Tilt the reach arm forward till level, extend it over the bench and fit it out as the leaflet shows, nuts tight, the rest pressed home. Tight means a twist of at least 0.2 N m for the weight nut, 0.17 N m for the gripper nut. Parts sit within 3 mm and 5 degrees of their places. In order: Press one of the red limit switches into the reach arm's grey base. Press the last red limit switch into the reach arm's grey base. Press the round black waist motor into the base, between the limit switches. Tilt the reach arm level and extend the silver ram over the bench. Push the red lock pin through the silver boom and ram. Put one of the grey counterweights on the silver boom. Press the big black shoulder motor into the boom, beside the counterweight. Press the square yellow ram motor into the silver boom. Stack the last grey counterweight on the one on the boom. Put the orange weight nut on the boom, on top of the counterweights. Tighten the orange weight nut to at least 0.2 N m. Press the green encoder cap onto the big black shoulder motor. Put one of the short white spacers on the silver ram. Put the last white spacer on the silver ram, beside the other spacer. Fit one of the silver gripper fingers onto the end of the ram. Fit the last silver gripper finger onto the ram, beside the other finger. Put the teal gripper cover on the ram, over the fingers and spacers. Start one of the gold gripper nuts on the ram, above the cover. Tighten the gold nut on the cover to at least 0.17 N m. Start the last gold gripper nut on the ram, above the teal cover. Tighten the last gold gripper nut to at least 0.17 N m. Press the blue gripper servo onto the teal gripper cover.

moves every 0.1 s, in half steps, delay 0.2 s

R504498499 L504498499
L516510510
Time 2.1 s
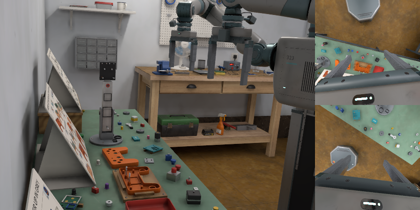C514 R531553645500600500436500577128e567476722 L561548525500600500564500423128e637492488

L536530525
L559554545
L580574563
L593586574e518526472
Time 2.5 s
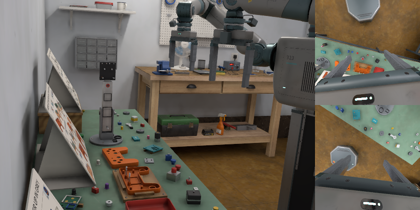C514 R531553645500600500436500577128e567476722 L564551527500600500564500423128e637493487

R502498501 L600592578
L603596582
R502498501 L603596582
L595588575
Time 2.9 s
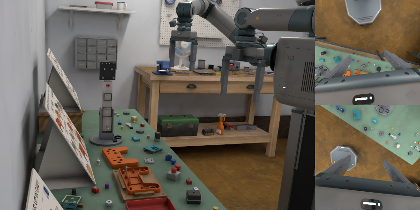C514 R532553645500600500436500577128e566476722 L578566539500600499564500423128e640497482

L584576564
L561552544
L536528525
L516510510
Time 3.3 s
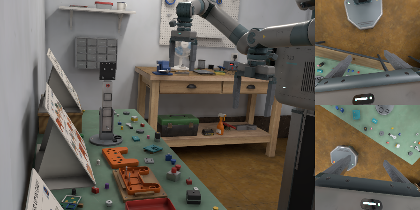C514 R531553645500600500436500577128e566477722 L593580552500600499564500423128e639502481

hold
hold
hold
hold
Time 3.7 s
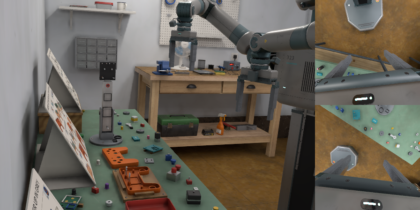C514 R531553645500600500436500577128e566476722 L596583554500600500564500423128e638504481

hold
L504498499
L506496500499500502500
hold
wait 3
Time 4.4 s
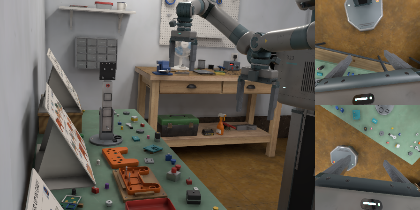C514 R531553645500600500436500577128e566476722 L596583554500600500564500423128e638504481

B502498497
B509494490
B518489480
L496502501 B527483469
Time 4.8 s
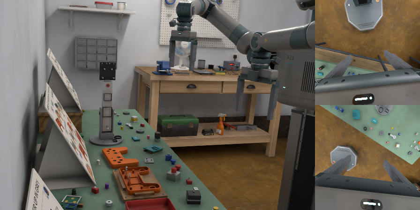C514 R531553646500600500437500578128e566476722 L595582554499600500563500422128e638504481

B534476460
B541471452
B546468446
B550465440
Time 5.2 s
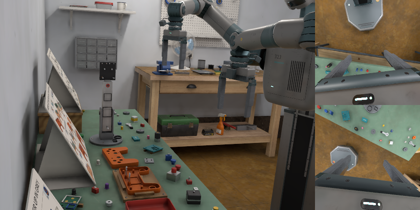C514 R519553659500600500445500584128e563476730 L574583561499600500555500417128e613504484

B552462436
B554460434
B554460435
B553462436
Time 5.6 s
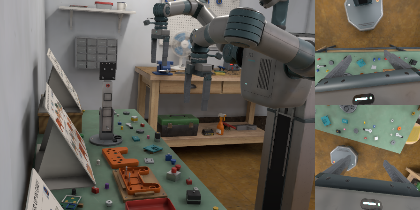C514 R503553687500600500461500592128e559477748 L538583581500600500539500408128e565504497

B551464439
B547467444
B541470450
B535475458
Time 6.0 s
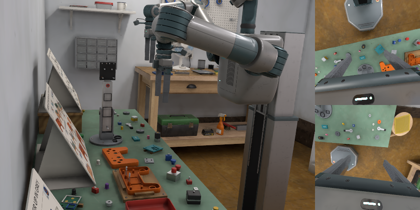C514 R490554719500600500479500598128e558477769 L506583608500600500521500402128e515504521

B528481467
B520487476
B511493487
hold
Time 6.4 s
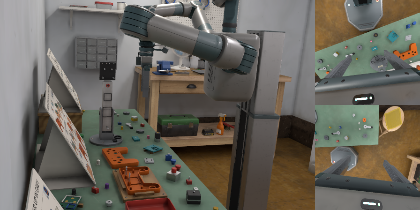C514 R486554740500600499491501600128e559477782 L489583628500600500509500400128e485503542

hold
hold
hold
hold
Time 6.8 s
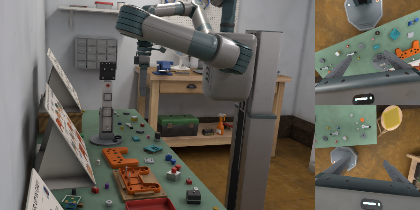C514 R487553741500600500492500600128e560476784 L487582629499600500508500400128e480504546

hold
hold
hold
hold
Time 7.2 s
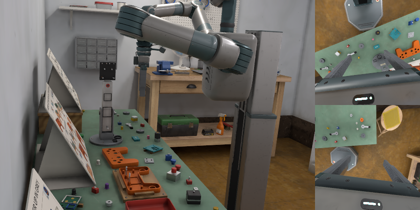C514 R486554742500600500492500600128e559477784 L487583630500600500508500400128e480504546

hold
hold
R521514520499488502460 L496506469499504502460
R541530541499478504460e545568541 L490512435501508504460
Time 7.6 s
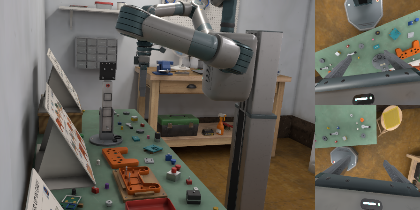C514 R486553741500600500492500600128e559476784 L487583630500600500508500400128e480504546

R558546560501468504460e575568540 L487518409501512504460
R566552567501462504460e592530516 L486520398500514506460
R569556570501458504460e603486491 L483522389500514506460
R577560579501456504470e611482483 L479524377500516506466
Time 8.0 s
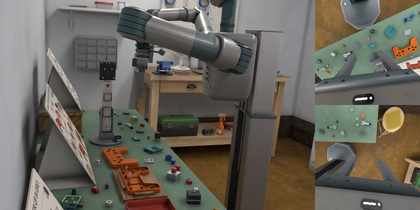C514 R492559749498600499480501598069e566485790 L485585620498600500503500400073e482505538

R582568587500452506500e615500486 L476526365499518508500
R584580594498448506500 L475530356499518508500
R579592597498446506500 L474530352499520510500
R558608590498444506500 L473532349499520508500
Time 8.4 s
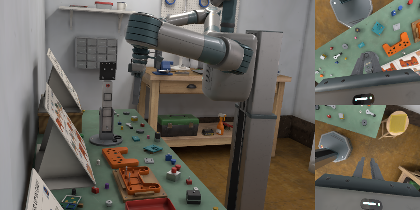C514 R504570762495600497455501589024e585484788 L481589599494600501493501400024e491510517

R529620571498444506500 L474532347499520508500e615538381
R488622523498444506500 L472532347499520508500e623534388
R453612471496444505500 L472532347501520511500e630534398
R439590414496442505500 L472532347501520511500
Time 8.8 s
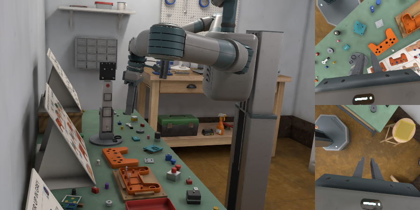C514 R513588776493599492429501570024e598491789 L476595574489599503482501402024e508518495

R443566375497442503500 L473532345501520509500
R455542352494444504500 L474532346501520509500
R465528342494444504500 L474532346501520509500
R471520338492444504500 L474532346501520509500
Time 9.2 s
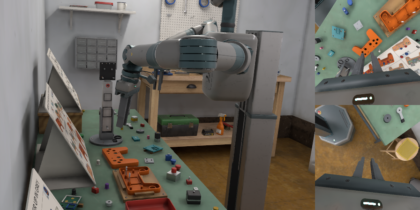C514 R503603762494599487409500542024e584504796 L471600549485599506470501405024e530524479

R473516337493444502500 L474530347501520509500e591518470
R475514337491444501500 L474530347503520510500e580512476
R475514337491444501500 L471530349502520511500
R477514338491444501500e340656462 L473532349503520510500
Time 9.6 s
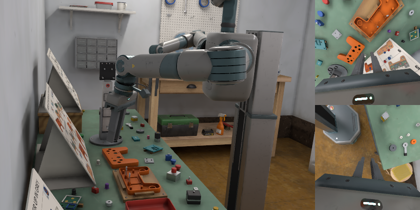C514 R498607735498598482401500511024e566520800 L467606523481598510459501409024e548529471

R478514336492444499500 L474532354501520509500
R477514338492444499500 L477534368501518509500
R477514338492444497500e324620398 L481536388501516509500
R478516340492444497500e331602381 L489536422502512507500
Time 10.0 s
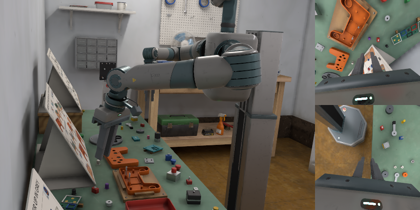C514 R494610708505597478402500478024e541546795 L462612498478596515448501415024e558531469

R479516345492444497500e343584371 L494534456
R483520359494450498500 L498522480
R484522378494456498500 L500510494
R490528416496468499500
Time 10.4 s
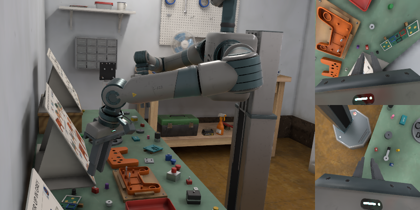C514 R490613681514596477415500448024e512565777 L460618485476595518443501418024e559533468

R496530450496478499500
R499522478
hold
hold
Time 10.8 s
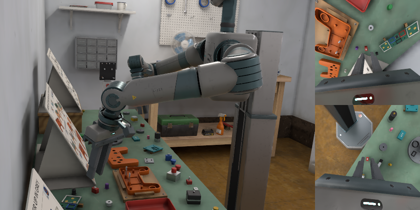C514 R488618667520596479426501433024e498573761 L460619484476595517443500418024e559533468

hold
hold
R501500503
hold
R502500505 L500496506
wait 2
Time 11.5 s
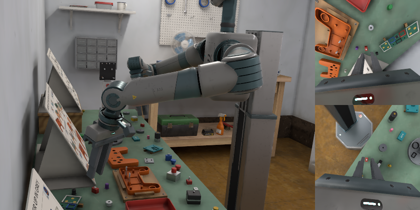C514 R488619666520596478427500432024e498574760 L460619484476595517443500418024e559533468

hold
hold
Re495488502
Re489466509
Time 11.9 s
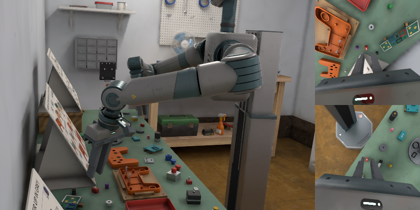C514 R488619666520596478426500432024e498574760 L459619485476595517443500418024e558533468

Re483442513
Re480430514
Re480424514
Re481424513
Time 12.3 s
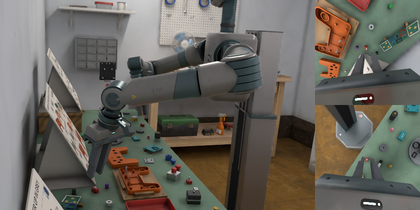C514 R488619666520596478427500432024e497570761 L459619485476595517443500418024e558533468

Re482426509
Re482424504
Re483428501
Re484428499
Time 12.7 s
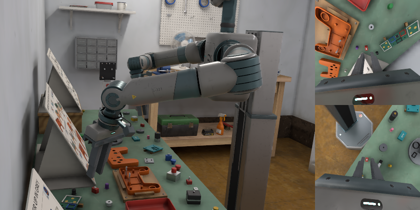C514 R488619666520596478427500432024e494557764 L459619485476595517443500418024e558533468

Re483428494
Re484428492
Re483428488
Re482422485
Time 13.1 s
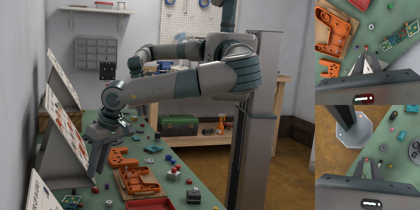C514 R488619666520596478426500432024e491545764 L459619485476595517443500418024e558533468

Re483422482
Re485424482
Re484426473
Re484424471
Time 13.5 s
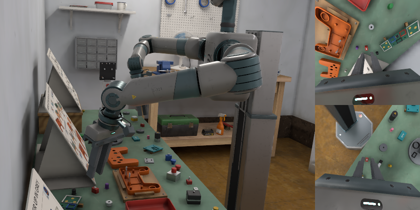C514 R488619666520596478426500432024e488532762 L459619485476595517443500418024e558533468

Re484422465
Re485426463
hold
hold
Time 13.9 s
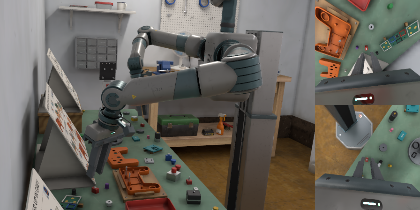C514 R488619666520595478426500432024e486519758 L459619485476595517443500418024e559533468

hold
hold
hold
hold
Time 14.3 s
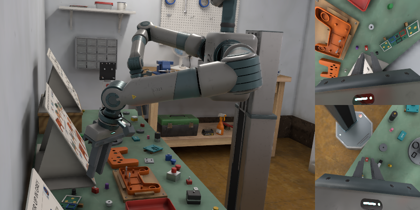C514 R488619666520596478426500432024e485513755 L459619485476595517443500418024e559533468

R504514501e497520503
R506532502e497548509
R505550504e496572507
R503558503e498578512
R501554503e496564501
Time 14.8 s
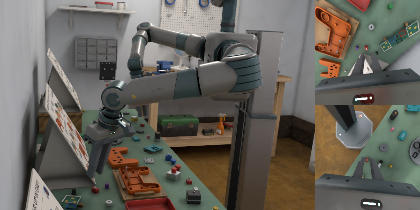C514 R488621666520596478427500432024e485516755 L459619485476595517443500418024e558533468

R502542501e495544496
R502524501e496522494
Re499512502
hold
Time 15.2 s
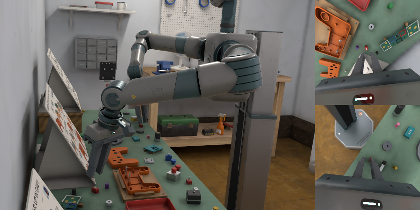C514 R488630667520595478427500432023e484526756 L459619485476595517443500418024e559534468

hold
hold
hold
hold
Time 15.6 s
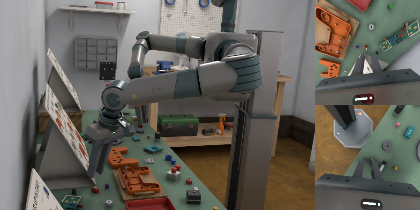C514 R488630667520595477427499432023e485527757 L459619485476595517443500418024e558533468

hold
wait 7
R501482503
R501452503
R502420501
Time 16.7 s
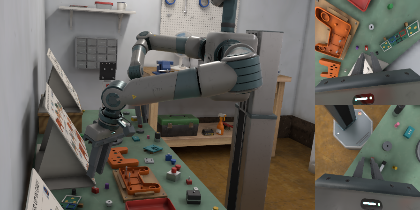C514 R488630666520595477427499432024e485527757 L459619485476595517443500418024e558533468

R502402501e513438506
R502412501
R501434503
R501464503
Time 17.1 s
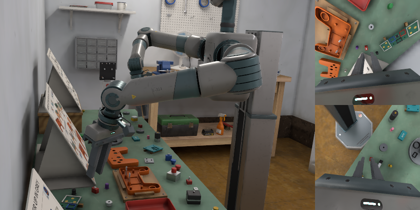C514 R488618666520596478426499432024e486521759 L459619485476595517443500418024e559533468

R501484503
R502494501500498500500
hold
hold
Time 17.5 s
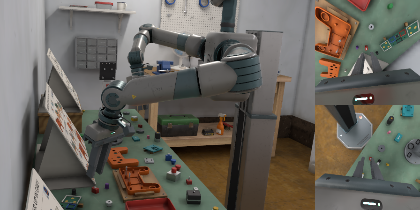C514 R488611667520596478426500432024e488516760 L459619485476595517443500418024e558533468

hold
hold
R494516487
R488532475500498500500
R486542472
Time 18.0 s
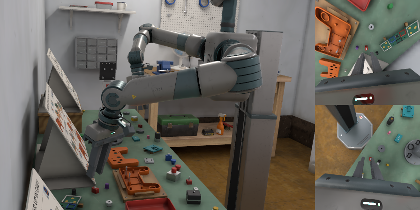C514 R488611666520596478427500432024e488516759 L459619485476595517443500418024e558533468

R491540482
R498526495
R502512501
hold
